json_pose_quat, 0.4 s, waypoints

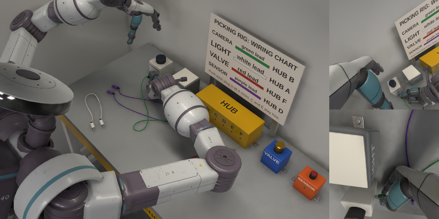R 751 242 44, 41 91 -9, -19 -1 -98, 0, tips 21 44 153, 24 71 155, 9 56 78. L 723 242 305, 0 0 -100, -100 0 0, 119, tips 22 14 152, 30 -130 154, 6 -130 154. Base. Camera -36 -740 1209, 44 50 -74, 75 -66 0
{"right": {"position": [0.751, 0.242, 0.044], "rotation": [0.669, -0.706, 0.216, -0.087], "gripper": 0.000, "thumb": [0.021, 0.044, 0.153], "index": [0.024, 0.071, 0.155], "middle": [0.009, 0.056, 0.078]}, "left": {"position": [0.723, 0.242, 0.305], "rotation": [0.000, -0.707, 0.707, 0.000], "gripper": 0.119, "thumb": [0.022, 0.014, 0.152], "index": [0.030, -0.130, 0.154], "middle": [0.006, -0.130, 0.154]}, "base": [0.000, 0.000, 0.000]}

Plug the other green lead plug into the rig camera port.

{"right": {"position": [0.753, 0.244, 0.043], "rotation": [0.669, -0.706, 0.217, -0.087], "thumb": [0.026, 0.058, 0.148], "index": [0.026, 0.056, 0.150]}}
